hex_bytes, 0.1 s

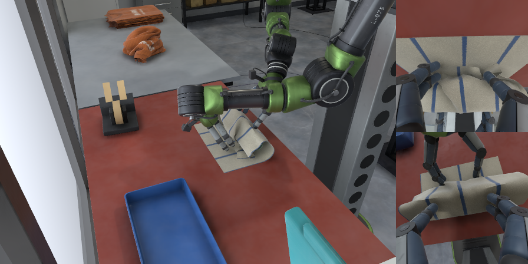R 143 555 875, -54 82 -19, -25 6 97, 91, tips 0 -54 145, 12 54 147, -12 53 146. L 58 606 843, 48 86 17, -24 -5 97, 80, tips 0 49 145, 12 -48 147, -12 -47 146. Base. Camera 635, -2 57 82, 100 4 0

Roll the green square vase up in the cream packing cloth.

79F80D81C8008008004848008008008008008008008008007F980180A80B85F7FE5C4800800800800800800800800800800800800
